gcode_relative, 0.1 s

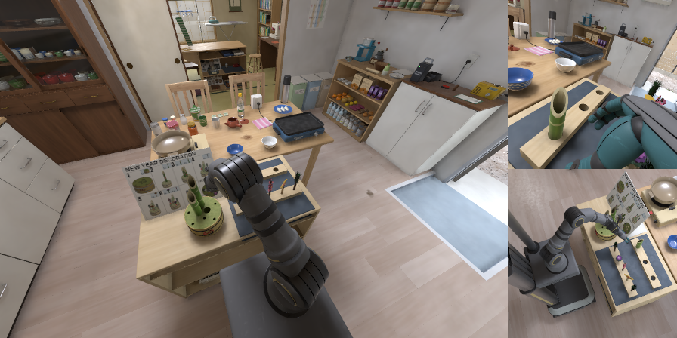R 564 38 175, 48 7 -87, 15 -99 0, 57, tips 13 4 105, 18 74 106, 4 74 105. Base. Camera 14 130 847, 63 -25 -73, -36 -93 0

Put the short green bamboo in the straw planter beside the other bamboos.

G91 G1 X12.1 Y-13.7 Z-7.5 A0.1 B-0.1 C1.3 S57.8
